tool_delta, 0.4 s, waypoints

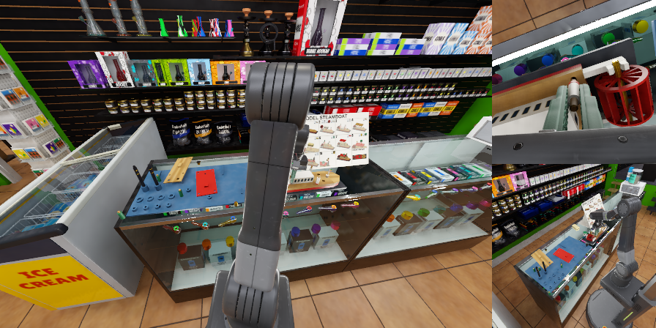R 197 496 562, 0 100 -1, -99 0 10, 13. Head 4 36. Camera 579, 0 59 81, 100 0 0

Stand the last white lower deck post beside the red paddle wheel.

R501500511500500500494 E501500
